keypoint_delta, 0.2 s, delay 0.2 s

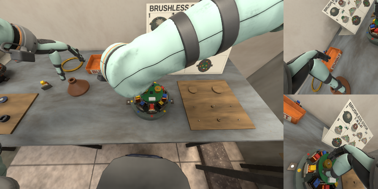R 9 287 211, 0 100 -1, 46 1 89, 30, tips 13 18 104, 20 61 105, 5 61 105. L -247 228 263, 0 100 0, -31 0 -95, 81, tips 13 10 103, 18 -89 104, 3 -90 105. Base. Head 3 41. Camera 1232, -1 84 54, 100 1 0

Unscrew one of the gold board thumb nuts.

R499497499474501523527500481t500500500m500500500 L499500499500500500500499500 E500500
